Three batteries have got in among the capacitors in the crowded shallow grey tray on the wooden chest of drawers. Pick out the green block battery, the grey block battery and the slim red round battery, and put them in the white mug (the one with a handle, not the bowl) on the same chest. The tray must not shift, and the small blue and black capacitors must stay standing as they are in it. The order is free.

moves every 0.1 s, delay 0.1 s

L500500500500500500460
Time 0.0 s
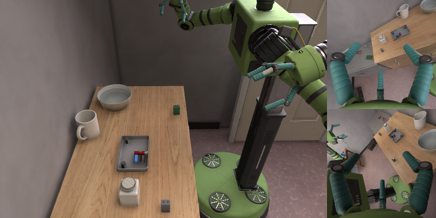C540 R510589506488545412402511518102e531625588 L555591374413549494495503600102e632627384

L494504496503498499460
L484510491506495499460
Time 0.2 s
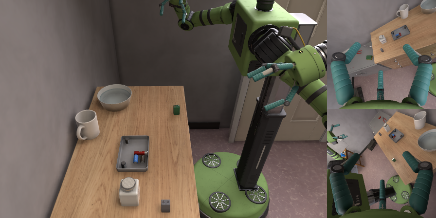C540 R510589506488545412402511518102e531625588 L555591374413549494495502600094e632627384

L473518484511491498460
L464523481515488497465
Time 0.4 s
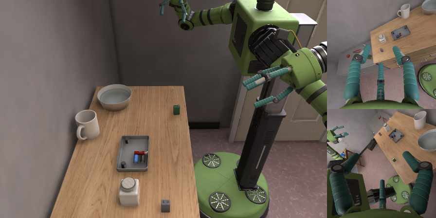C540 R510589506488545412402511518102e531625588 L552593372414550493491498600054e632627384

L460527480517487497500e493492492
L458529482518486497500e490492490
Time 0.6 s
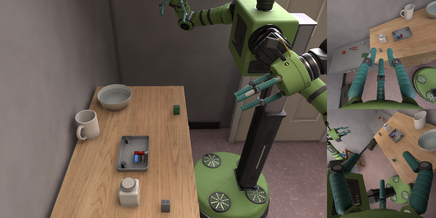C540 R510589506488545412402511518102e531625588 L545597368415552492484488598026e632626384

L457532486518485497500e488491489
L455534490518485496500e488489488
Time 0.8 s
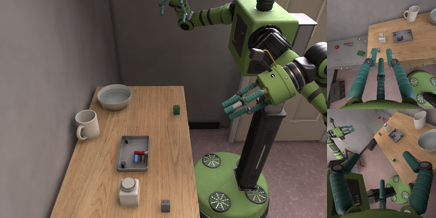C540 R510589506488545412402511518102e531625588 L536604364418556491473475593026e629623381

L453537495518485497500e484488487
L450540500517486497500e479486485
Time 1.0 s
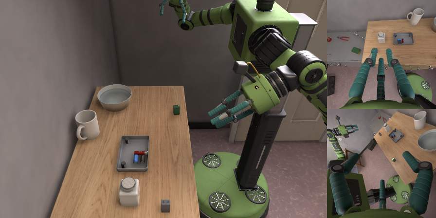C540 R510589506488545412402511518102e531625588 L527611363420559490464466587026e627621378

L450543506517486497500e477487485
L450544511517486497500e474486484
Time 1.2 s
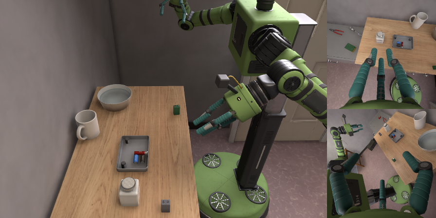C540 R510589506488545412402511518102e531625588 L518618364422562490456458580026e623619375

L453545516518486497500e471486485
L456545521518486497500e468484485
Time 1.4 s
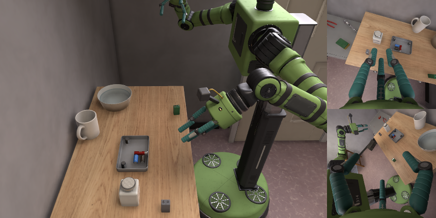C540 R510589506488545412402511518102e531625588 L509626366424564490449451570026e617616372

L459545526518486497500e465483486
L462545529518485497500e462484488
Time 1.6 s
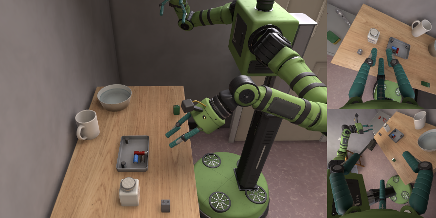C540 R510589506488545412402511518102e531625588 L502634370426567491442445560026e611613370

L465543532518485497500
L470539533518486497500
